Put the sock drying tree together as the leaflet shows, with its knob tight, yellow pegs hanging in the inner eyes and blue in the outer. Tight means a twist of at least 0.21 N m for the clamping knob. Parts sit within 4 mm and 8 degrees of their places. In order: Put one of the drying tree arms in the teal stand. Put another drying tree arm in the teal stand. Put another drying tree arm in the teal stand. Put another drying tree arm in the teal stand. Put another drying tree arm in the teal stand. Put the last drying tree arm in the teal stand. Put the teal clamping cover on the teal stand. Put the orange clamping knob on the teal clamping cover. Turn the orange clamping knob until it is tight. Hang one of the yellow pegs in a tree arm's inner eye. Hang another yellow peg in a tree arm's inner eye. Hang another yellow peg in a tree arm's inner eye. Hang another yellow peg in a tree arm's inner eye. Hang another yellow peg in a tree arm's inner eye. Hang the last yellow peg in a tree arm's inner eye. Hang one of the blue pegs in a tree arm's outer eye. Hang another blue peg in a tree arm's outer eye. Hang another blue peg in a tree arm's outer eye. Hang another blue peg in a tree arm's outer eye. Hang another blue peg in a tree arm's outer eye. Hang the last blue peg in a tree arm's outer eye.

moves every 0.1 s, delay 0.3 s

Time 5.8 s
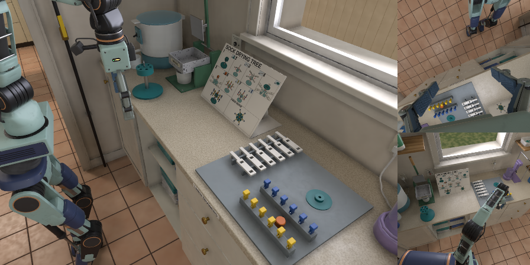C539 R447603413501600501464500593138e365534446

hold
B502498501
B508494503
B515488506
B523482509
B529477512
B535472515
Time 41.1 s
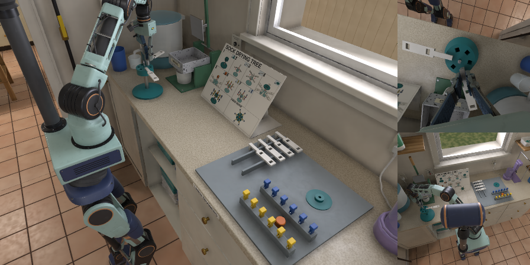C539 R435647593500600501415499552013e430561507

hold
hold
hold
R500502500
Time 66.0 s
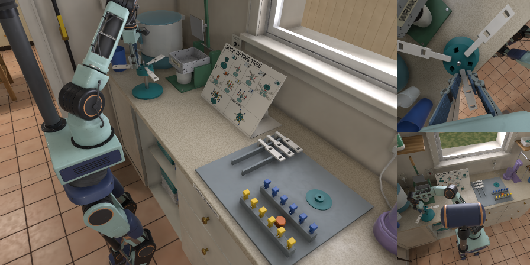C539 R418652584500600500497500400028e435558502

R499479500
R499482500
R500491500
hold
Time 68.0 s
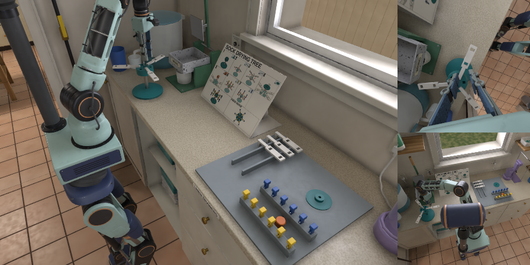C539 R439634567499600500459500409030e436544481

R519500484499517500500
R518500485500517500500
R518500485500517500500
R518501486500517500500
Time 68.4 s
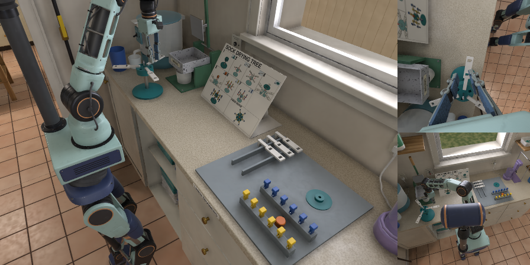C539 R448633560499600500437500423030e436541475

R517501486500517500500
R517501486500517500500
R518501486500517500500
R517501487499517500500
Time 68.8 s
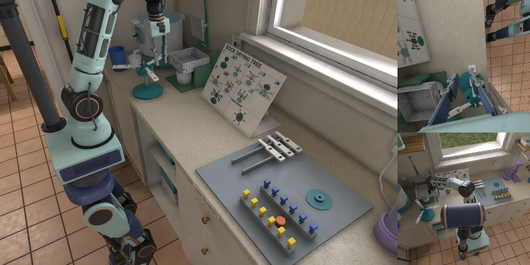C539 R456634553499600501418500442030e435539471

R517500487499517500500
R516500487500517500500
R516501487500517500500
R516501488500516500500
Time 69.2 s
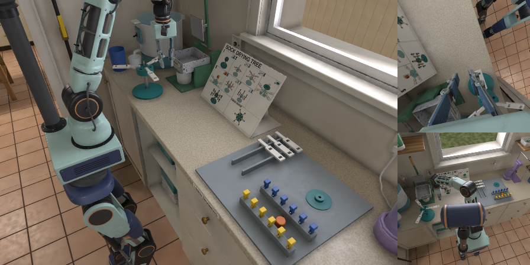C539 R463634547499600501406500465030e434538468

R517502487500517500500
R516502487500517500500
R515501487500517500500
R515501488500517500500
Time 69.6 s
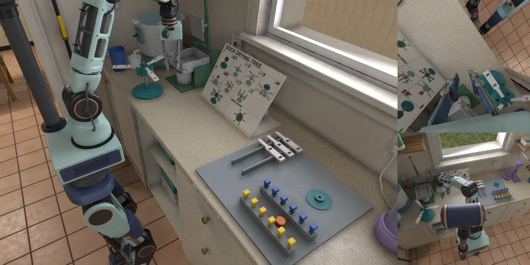C539 R471634542499600501400499491030e434537466

R516502487499517500500
R516502487499517500500
R516502488500517499500
R515502488500517499500
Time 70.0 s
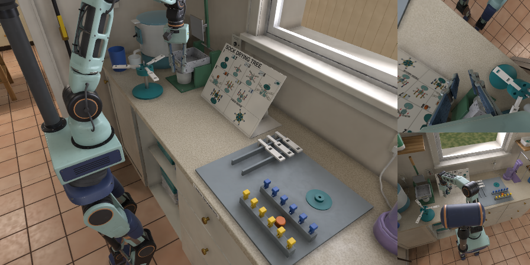C539 R478635536499600502401499517030e434537464

R515502488500517500500
R516502488500517500500
R516502488500517500500
R516502487500517500500
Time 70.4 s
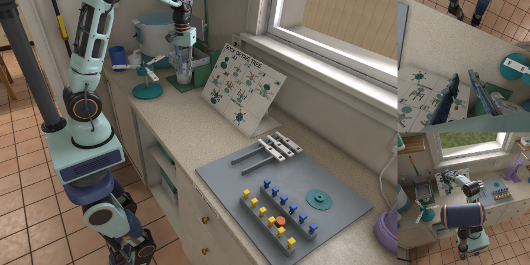C539 R485636530500600501409500542030e434537463

R516503487500517500500
R516503487500517500500
R515502488500517500500
R516502488500517500500
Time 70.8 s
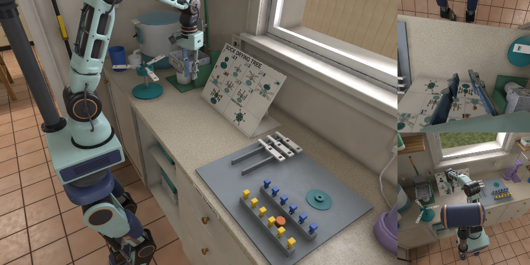C539 R492637525500600501423499564030e436537463

R516503488500517500500
R516504488500517500500
R515504487500517500500
R516503487500517499500
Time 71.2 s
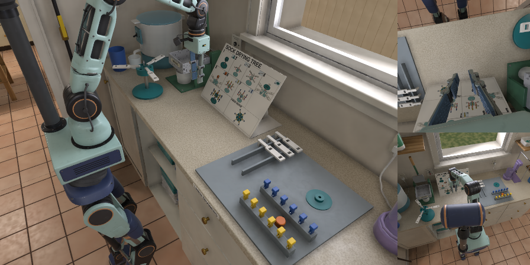C539 R499638519500600501443499582030e438538462

R517503487500517499500
R517503487500517500500
R516504487500516500500
R516504487499517500500
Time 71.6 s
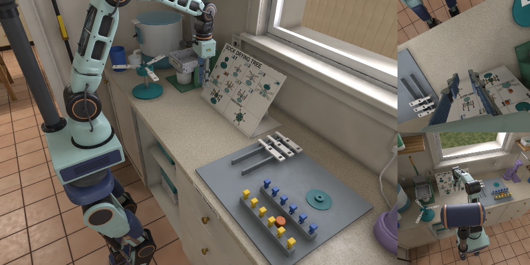C539 R505640513501600501466499594030e440539462

R516504487500517500500
R518504487500517500500
R518504486500517500500e510504497
R517504486500517499500
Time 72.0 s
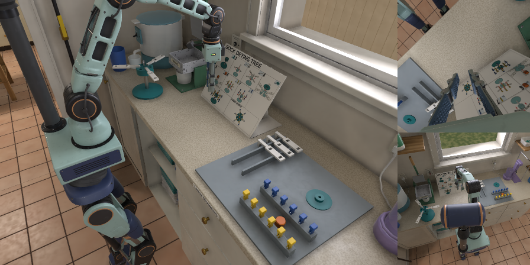C539 R513641507501600501492499600030e443541462

R517504486500517499500
R518505486500517500500
R519505485500517500500
R519505485500517500500
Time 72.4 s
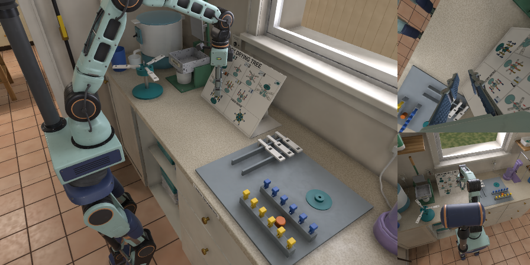C539 R520643501501600501518499598030e447542462

R519504485500517500500
R519505484500517500500
R521505484500517499500
R521505484500517499500
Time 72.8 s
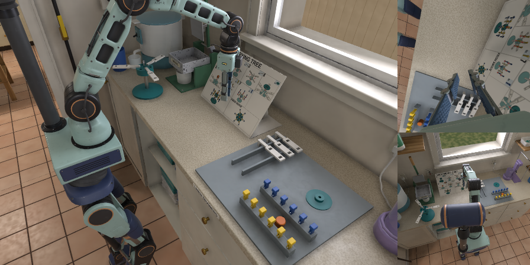C539 R528645494501600501543499590030e452545462

R522505483500517500500
R524506482500517500500
R525506481500517500500
R526507479500516499500
